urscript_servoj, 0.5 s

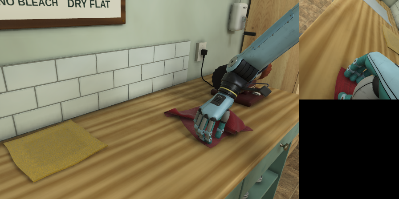R joints 93 35 33 115 27 46 -122, 506 -438 896, 1 1 -100, 80 60 1, 32, tips 15 23 124, 21 70 125, 4 70 125, -13 70 121, -28 73 109. Torso joints 583. Camera 710 195 1285, 0 -92 -39, -100 -2 3
servoj([1.6247, 0.6034, 0.5722, 2.0030, 0.4670, 0.8062, -2.1207])
rq_move(170)
set_thumb([0.015, 0.023, 0.124])
set_index([0.021, 0.070, 0.125])
set_middle([0.004, 0.070, 0.125])
set_ring([-0.013, 0.070, 0.121])
set_little([-0.028, 0.073, 0.109])
set_torso([0.583])

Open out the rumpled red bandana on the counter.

servoj([1.4798, 0.5579, 0.6920, 2.1577, 0.6019, 0.5838, -2.0354])
rq_move(175)
set_thumb([0.016, 0.025, 0.125])
set_index([0.021, 0.070, 0.126])
set_ring([-0.013, 0.070, 0.122])
